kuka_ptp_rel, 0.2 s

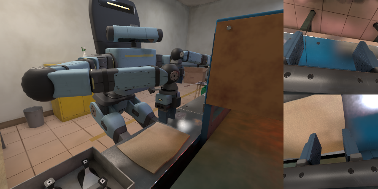R joints 85 53 -86 115 -92 91 -116, 523 -263 812, 0 0 -100, 3 100 0, 42. L joints 89 29 -79 131 -84 98 -77, 361 80 879, 0 0 -100, 0 100 0, 94. Torso joints 82. Camera 794 -700 1060, -65 70 -29, 73 68 -1

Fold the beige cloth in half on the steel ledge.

R: PTP_REL {A1 -0.75, A2 -0.34, A3 -0.34, A4 -0.74, A5 -0.80, A6 -0.67, A7 -1.40}
L: PTP_REL {A1 -0.01, A2 0.00, A3 -0.01, A4 -0.05, A5 0.01, A6 0.00, A7 -0.05}
